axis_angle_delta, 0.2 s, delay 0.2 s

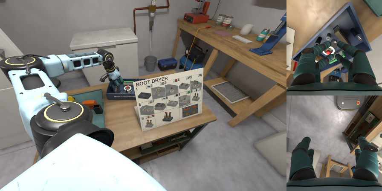R 382 -260 313, 0 0 -100, 0 100 0, 112, tips 19 -66 131, 19 66 131, -19 66 131, -19 -66 131. L 398 555 114, 17 1 -99, -3 100 0, 14, tips 18 15 131, 19 -16 131, -19 -9 129, -19 10 129. Base. Head 42 48. Camera 111 54 606, 49 45 -75, 67 -74 0

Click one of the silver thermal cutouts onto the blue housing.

right position: 0.0 0.0 0.0; rotation: 0.66 0.75 -0.06 0.1
left position: 1.8 -2.0 -3.4; rotation: -0.50 -0.37 -0.79 0.8; gripper: 0.0; thumb: 0.0 -0.3 -0.1; index: 0.0 0.6 -0.2; middle: 0.0 0.0 0.0; ring: 0.0 0.0 0.0
base: 0.0 0.0 0.0
